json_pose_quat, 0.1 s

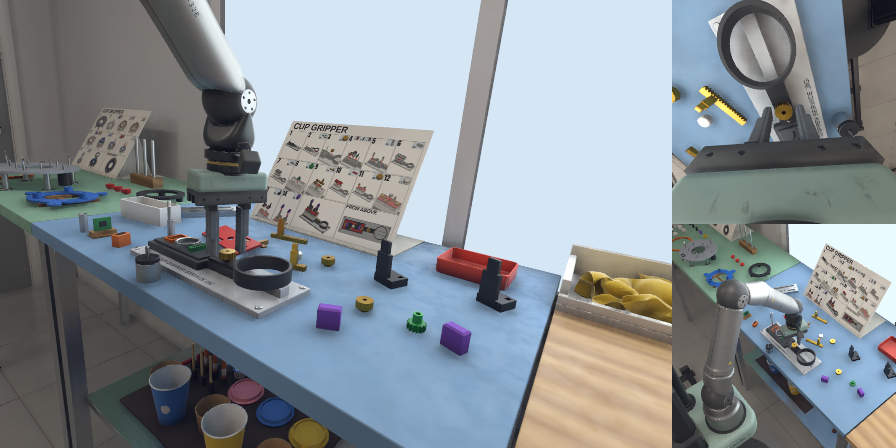R 464 89 54, -1 0 -100, -97 25 1, 33. Base. Camera 116 -368 246, 79 56 -25, 59 -80 8
{"arm": {"position": [0.464, 0.089, 0.054], "rotation": [0.003, 0.611, -0.791, -0.004], "gripper": 0.033}, "base": [0.000, 0.000, 0.000]}

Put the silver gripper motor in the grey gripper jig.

{"arm": {"position": [0.452, 0.099, 0.082], "rotation": [0.003, 0.615, -0.789, -0.004], "gripper": 0.052}}
